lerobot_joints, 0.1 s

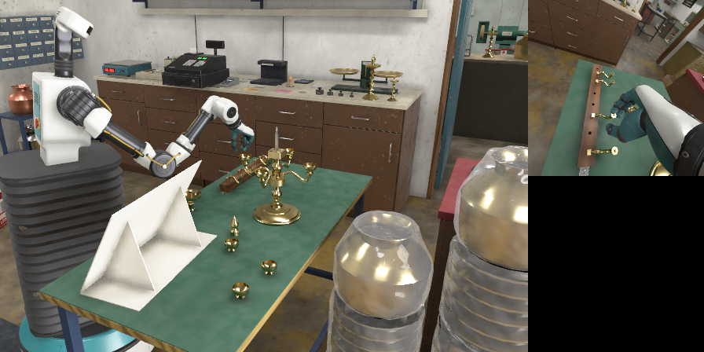R joints 49 10 95 25 -99 4, 639 -229 169, -4 21 -98, 99 14 -1, 20, tips 16 29 125, 21 64 125, 4 64 125, -10 38 59, -21 38 54. Torso joints 238. Base. Camera -235 -1754 740, 51 78 -37, 84 -55 -1
{"j1.pos": 48.9, "j2.pos": 9.7, "j3.pos": 94.7, "j4.pos": 24.6, "j5.pos": -98.6, "j6.pos": 4.0, "grip.pos": 21, "thumb_x.pos": 16.0, "thumb_y.pos": 28.6, "thumb_z.pos": 124.8, "index_x.pos": 20.7, "index_y.pos": 63.7, "index_z.pos": 125.4, "middle_x.pos": 3.5, "middle_y.pos": 63.5, "middle_z.pos": 124.9, "ring_x.pos": -9.6, "ring_y.pos": 37.6, "ring_z.pos": 58.9, "little_x.pos": -21.3, "little_y.pos": 37.6, "little_z.pos": 54.1, "t1.pos": 238.3, "forward.pos": 0.0, "left.pos": 0.0, "turn_left.pos": 0.0}

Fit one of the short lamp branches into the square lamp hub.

{"j1.pos": 49.9, "j2.pos": 6.2, "j3.pos": 87.7, "j4.pos": 24.1, "j5.pos": -94.9, "j6.pos": -8.1, "grip.pos": 21, "thumb_x.pos": 15.7, "thumb_y.pos": 28.2, "thumb_z.pos": 124.4, "index_x.pos": 20.7, "index_y.pos": 64.2, "index_z.pos": 125.4, "middle_x.pos": 3.5, "middle_y.pos": 63.9, "middle_z.pos": 125.0, "ring_x.pos": -9.7, "ring_y.pos": 37.5, "ring_z.pos": 58.6, "little_x.pos": -20.8, "little_y.pos": 38.2, "little_z.pos": 54.9, "t1.pos": 238.3, "forward.pos": 0.0, "left.pos": 0.0, "turn_left.pos": 0.0}
